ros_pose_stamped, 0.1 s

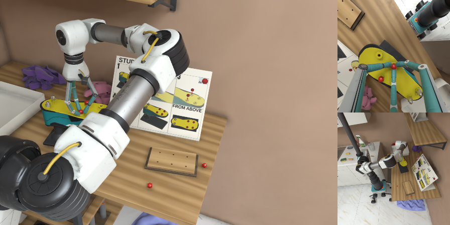R 503 38 184, 0 0 -100, -36 93 0, 14, tips 0 -13 199, 12 6 199, -12 7 199. Camera -238 -471 840, 78 19 -60, 29 -95 8
pose: {position: {x: 0.5030, y: 0.0375, z: 0.1839}, orientation: {x: -0.183, y: 0.983, z: 0.000, w: 0.001}}
gripper: {position: 0.0143}
thumb: {thumb_x: 0.0000, thumb_y: -0.0133, thumb_z: 0.1990}
index: {index_x: 0.0122, index_y: 0.0065, index_z: 0.1985}
middle: {middle_x: -0.0119, middle_y: 0.0068, middle_z: 0.1990}

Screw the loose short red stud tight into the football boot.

pose: {position: {x: 0.5024, y: 0.0380, z: 0.1844}, orientation: {x: -0.337, y: 0.942, z: 0.000, w: 0.001}}
gripper: {position: 0.0152}
thumb: {thumb_x: 0.0000, thumb_y: -0.0143, thumb_z: 0.1991}
index: {index_x: 0.0132, index_y: 0.0069, index_z: 0.1985}
middle: {middle_x: -0.0124, middle_y: 0.0079, middle_z: 0.1990}
